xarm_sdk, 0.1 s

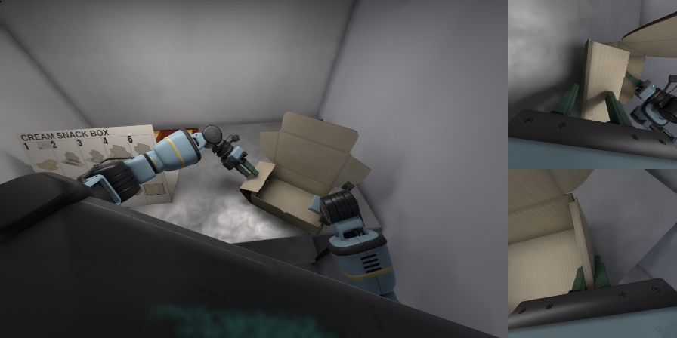R 469 -132 32, 41 -8 -91, -20 -98 0, 9. L 523 162 77, -5 -75 -66, -23 -63 74, 51. Base. Head 18 50. Camera 129 24 603, 61 20 -77, 31 -95 0
right.set_servo_cartesian([469.1, -132.2, 32.4, -179.9, -24.9, -11.6])
right.set_gripper_position(72)
left.set_servo_cartesian([523.2, 161.8, 76.7, 131.9, -8.2, -11.1])
left.set_gripper_position(396)
base.move(0.0, 0.0, 0.0)
head.move(17.9, 49.9)

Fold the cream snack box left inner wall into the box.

right.set_servo_cartesian([469.3, -132.0, 33.0, -179.9, -24.9, -11.6])
right.set_gripper_position(52)
left.set_servo_cartesian([523.3, 155.5, 78.7, 131.9, -8.2, -11.6])
base.move(0.0, 0.1, 0.0)
head.move(17.8, 49.9)
